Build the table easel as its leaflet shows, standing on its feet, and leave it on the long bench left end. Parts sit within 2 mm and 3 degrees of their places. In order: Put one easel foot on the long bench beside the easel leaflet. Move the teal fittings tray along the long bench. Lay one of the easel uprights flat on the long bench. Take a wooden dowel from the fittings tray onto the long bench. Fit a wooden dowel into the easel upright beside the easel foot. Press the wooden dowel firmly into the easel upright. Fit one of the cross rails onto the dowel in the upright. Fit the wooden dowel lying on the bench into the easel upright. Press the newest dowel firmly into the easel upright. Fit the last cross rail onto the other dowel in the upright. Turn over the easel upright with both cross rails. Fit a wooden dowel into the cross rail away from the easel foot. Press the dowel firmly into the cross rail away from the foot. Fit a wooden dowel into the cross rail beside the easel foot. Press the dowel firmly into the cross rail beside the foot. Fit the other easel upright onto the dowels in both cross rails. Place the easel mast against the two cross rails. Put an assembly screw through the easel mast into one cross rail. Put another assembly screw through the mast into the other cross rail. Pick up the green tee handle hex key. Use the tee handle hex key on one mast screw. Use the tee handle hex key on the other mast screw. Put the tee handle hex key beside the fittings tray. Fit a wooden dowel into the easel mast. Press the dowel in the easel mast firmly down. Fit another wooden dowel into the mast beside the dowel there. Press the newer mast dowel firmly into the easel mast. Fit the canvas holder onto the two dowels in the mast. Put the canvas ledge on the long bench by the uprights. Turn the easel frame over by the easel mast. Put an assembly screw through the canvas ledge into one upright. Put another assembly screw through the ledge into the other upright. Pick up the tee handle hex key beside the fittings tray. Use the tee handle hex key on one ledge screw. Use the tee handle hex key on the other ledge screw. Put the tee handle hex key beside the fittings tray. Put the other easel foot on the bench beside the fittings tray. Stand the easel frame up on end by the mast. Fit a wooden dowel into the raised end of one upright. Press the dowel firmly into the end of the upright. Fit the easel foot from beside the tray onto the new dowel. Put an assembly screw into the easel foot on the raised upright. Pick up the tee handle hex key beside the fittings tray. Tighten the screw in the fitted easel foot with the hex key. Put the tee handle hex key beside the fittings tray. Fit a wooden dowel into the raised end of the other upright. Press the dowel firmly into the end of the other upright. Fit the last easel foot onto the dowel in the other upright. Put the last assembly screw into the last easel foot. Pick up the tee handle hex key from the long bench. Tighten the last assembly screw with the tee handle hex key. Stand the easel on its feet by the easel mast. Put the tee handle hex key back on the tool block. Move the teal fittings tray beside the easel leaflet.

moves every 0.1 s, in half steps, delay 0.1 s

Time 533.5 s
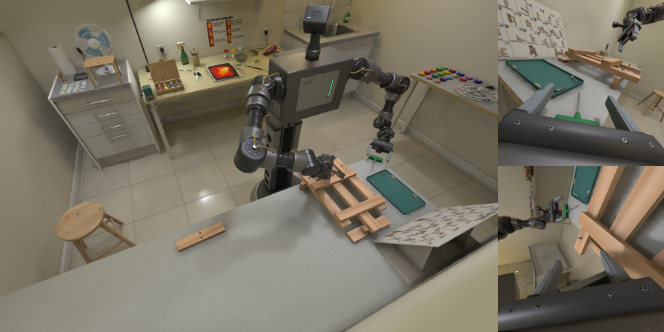C546 R599700438559558556484577438071e498637395 L681729480447509415415500553096e717661564

L497530504500502500500
L498534502
L498532502
L496528501
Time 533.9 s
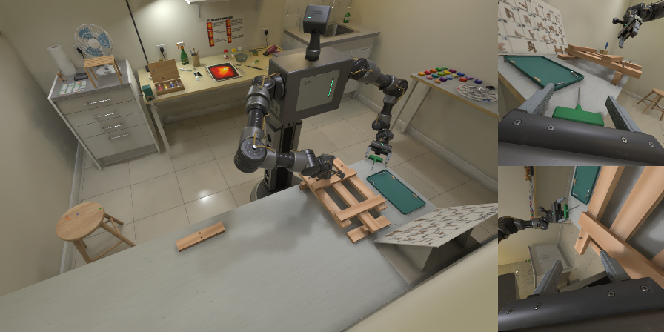C546 R599700438559558556484577438071e498637395 L681735481447509416416500554096e714666563

L500522500
L500514500
hold
hold
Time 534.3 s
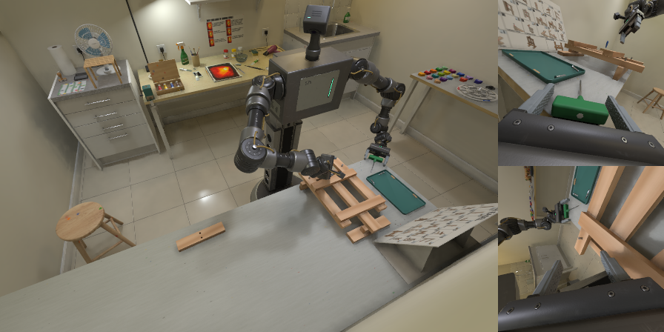C546 R599700438559558556484577438071e498637395 L681739481447509416416500554096e713669562

hold
L500500500500500500460
L500500500500500500460
L500500500500500500460
L500500500500500500460
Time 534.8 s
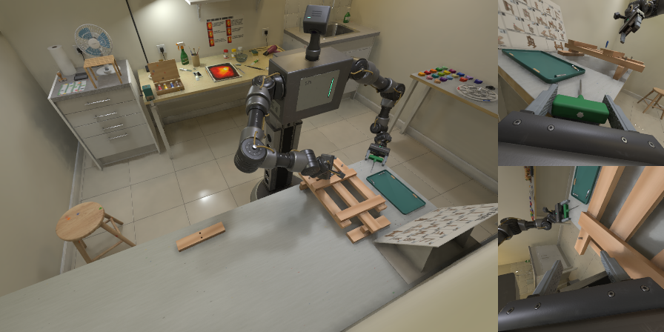C546 R599700438559558556484577438071e498637395 L681739481447509416416500554077e713669562

L500500500500500500490
L500500500500500500490
L500500500500500500490
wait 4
R505502485492494497460 L500490500
R511506463483488493460 L500478500
R521512431466478486460 L500458500
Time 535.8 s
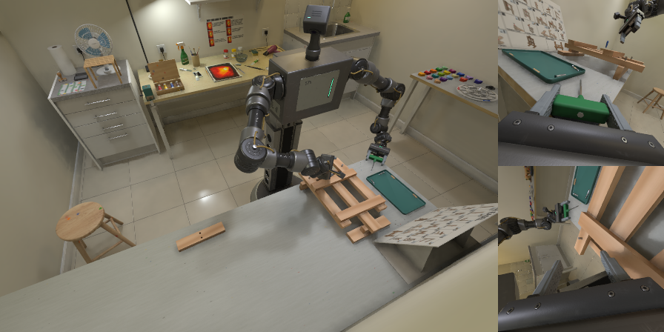C546 R600700437559559556487575435069e499636394 L681738481447509416416500554075e713668563

R529516406453468481460 L498444500
R535518384443462478464 L490436498499506494500
R536516376439458477500e565454491 L479436494499514486500
R537516374439458477500e566458494 L461442489498526475500
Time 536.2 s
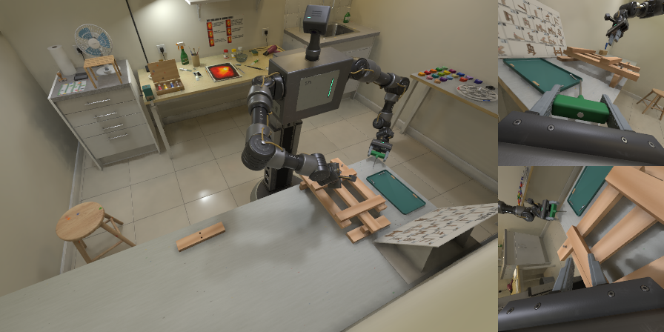C546 R605703420556567549508555417019e507632393 L680728481446510416416502554075e717660565

R538518377439460477500e566464495 L448446485496534465500
R534522390447464478500 L436450483495542459500
R526528409456470484500 L432452482496546455500
R517536440470482488500 L430454481498548453500
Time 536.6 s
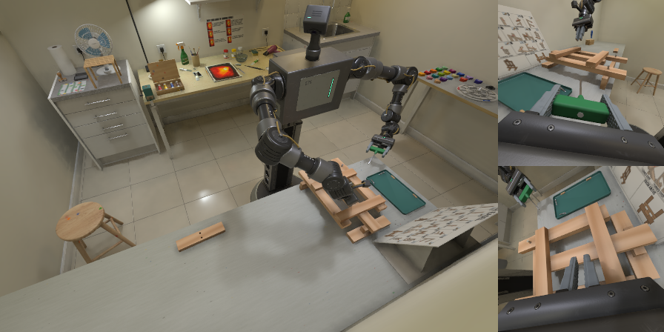C546 R612706397556575537538516409012e519625393 L671718478434521428431519570075e722647564

R510542467483490493500 L430456481499548451500
R502534486492496497500 L432456482497550451500
R501518496 L434456482497550451500
R500508500 L436458481496548453500
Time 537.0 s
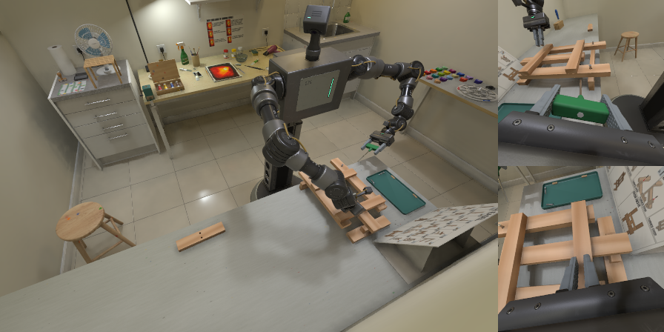C546 R615713388556576531548500412012e525628393 L657709474425544451466538586075e724641559

L436458481496546453500e511500394
L439458479496546453500e507494369
L441458479497548451500
L441458477497548451500
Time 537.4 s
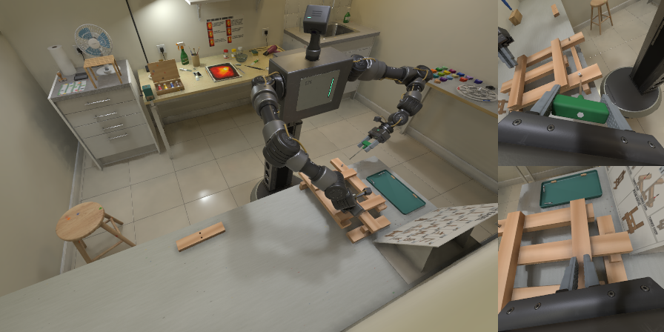C546 R615714388557576531548500412012e525629393 L643700470432569476514544589075e726640532

L441458477497546451500
L443456476498540453500
L445458476501530458500e426420312
L449466479510508465500e418406343
